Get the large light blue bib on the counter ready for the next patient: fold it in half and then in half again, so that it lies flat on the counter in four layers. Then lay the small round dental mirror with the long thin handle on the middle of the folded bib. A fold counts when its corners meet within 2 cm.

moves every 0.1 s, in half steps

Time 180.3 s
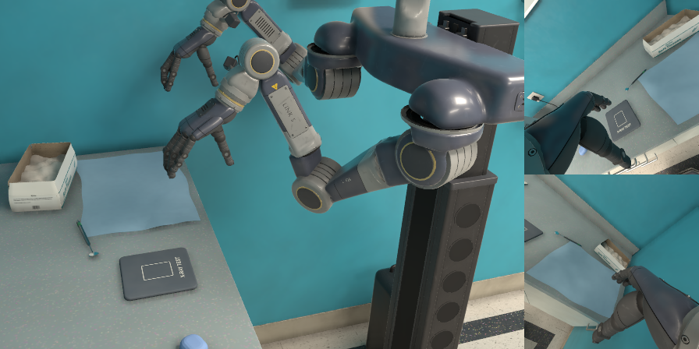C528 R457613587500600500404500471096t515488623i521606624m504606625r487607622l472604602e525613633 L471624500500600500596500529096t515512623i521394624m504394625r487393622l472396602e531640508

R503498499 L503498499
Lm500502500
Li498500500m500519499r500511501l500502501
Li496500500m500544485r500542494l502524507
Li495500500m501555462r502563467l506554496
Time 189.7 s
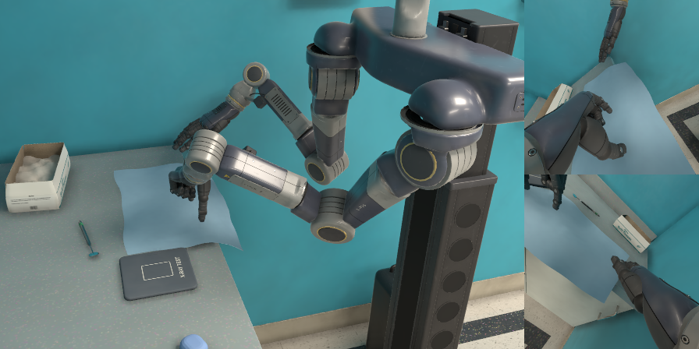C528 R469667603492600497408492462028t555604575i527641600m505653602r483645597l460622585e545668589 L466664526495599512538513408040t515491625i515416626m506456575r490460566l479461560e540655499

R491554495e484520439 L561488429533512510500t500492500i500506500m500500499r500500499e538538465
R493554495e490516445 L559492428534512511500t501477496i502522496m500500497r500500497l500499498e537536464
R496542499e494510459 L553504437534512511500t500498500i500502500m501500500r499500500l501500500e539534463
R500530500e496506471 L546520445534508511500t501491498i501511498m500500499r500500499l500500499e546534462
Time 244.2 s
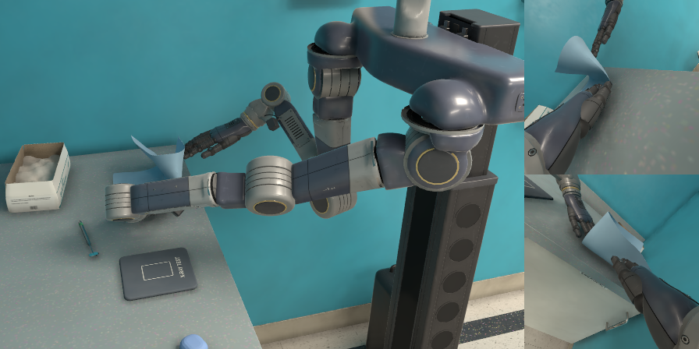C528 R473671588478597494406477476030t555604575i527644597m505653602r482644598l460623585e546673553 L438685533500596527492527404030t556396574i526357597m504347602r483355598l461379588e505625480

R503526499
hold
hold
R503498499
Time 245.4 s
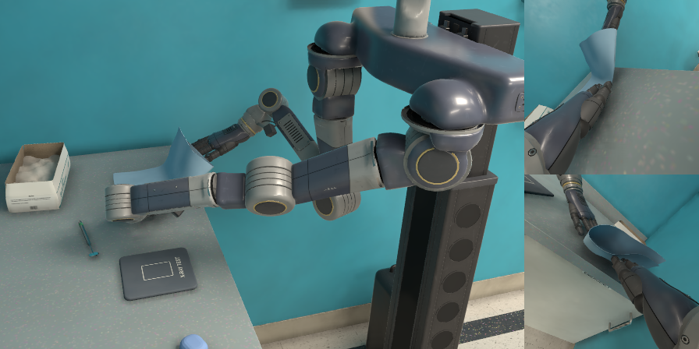C528 R471673586478598495405478476030t555604575i527644597m505653602r482644598l460623585e547672551 L438685533500596527492527404030t556396574i526357597m505346601r483355598l461379588e505625480

R468486467 Lm500509509
R462490471500504500500
R460498475500504500500
R463508480501504498500 L507508498m500510510l500501501
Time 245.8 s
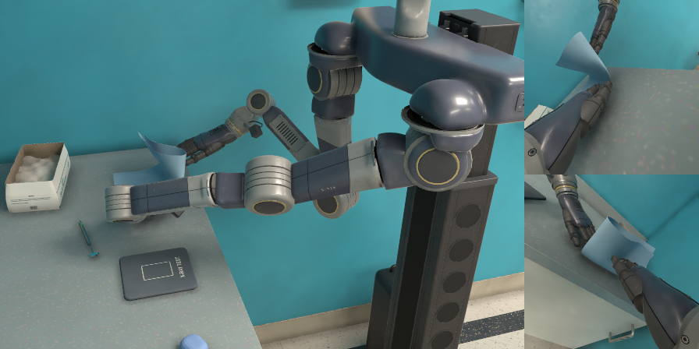C528 R462671579479598495404479480030t555604575i527644597m505653602r482644598l460623585e548673555 L438685533500596527492527404030t556396574i526356597m505346601r483355598l461379588e504625480

R464514487501502496500 Ll499498497
R470522493
R477526498 Li501500500m500510510
R485528499500500500500
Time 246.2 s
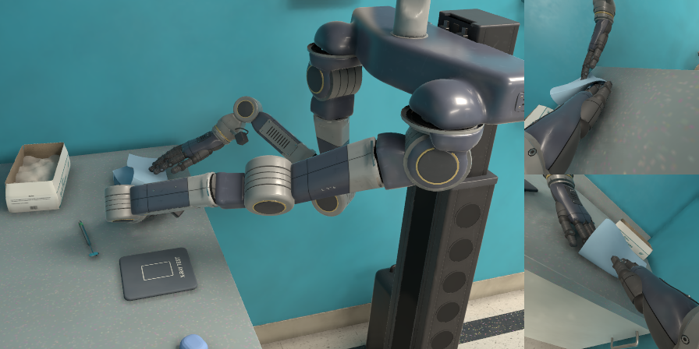C528 R456676578481598496404481480030t555604575i527644597m505653602r482644598l460623585e547673558 L438685533500596527492527404030t556396574i526356597m505346601r483355598l460379588e505625480

R492528499
R496518499 Lm500511511
hold
hold
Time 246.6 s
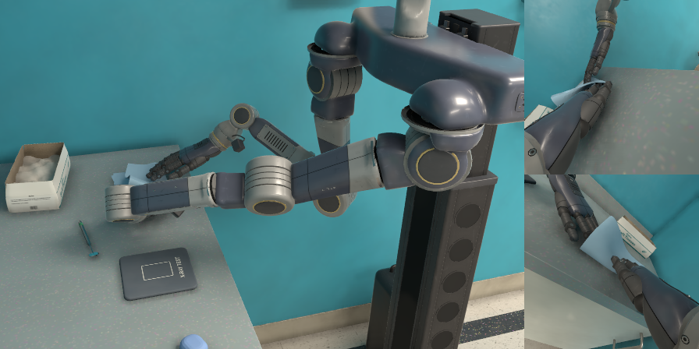C528 R454680577481598496404481480030t555604575i527644597m505653602r482644598l460623585e547673557 L438685533500596527492527404030t556396574i527356597m504346601r483355598l460379588e505625480

hold
R496500500500496500500i499499500
R489502502499490502500 Lm500512512l500498497
R484504503499486502500 Li500501501
